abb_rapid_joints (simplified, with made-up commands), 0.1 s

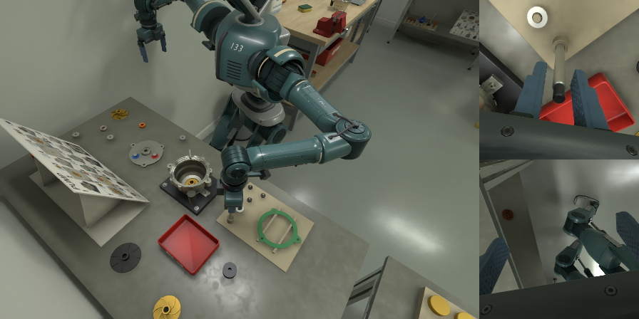R joints 61 102 -49 135 -77 95 -79, 267 -375 180, 0 0 -100, -91 -42 0, 110. L joints 117 85 -119 108 -88 88 -10, 378 435 117, 0 -1 -100, 54 84 -1, 26. Torso joints 409. Base. Camera 598 726 777, -40 -49 -77, -82 57 6
T_ROB_R: MoveAbsJ [60.7,101.7,-48.5,135.2,-76.9,94.7,-78.7], v10, fine, tool0;
T_ROB_R: g_MoveTo 110.0;
T_ROB_L: MoveAbsJ [117.3,84.9,-118.7,108.4,-87.5,87.8,-10.0], v10, fine, tool0;
T_ROB_L: g_MoveTo 26.3;
Set_torso [408.6];
Set_base [0.0,0.0,0.0];

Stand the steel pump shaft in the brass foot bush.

T_ROB_L: g_MoveTo 0.3;
Set_base [-0.1,-0.2,0.0];
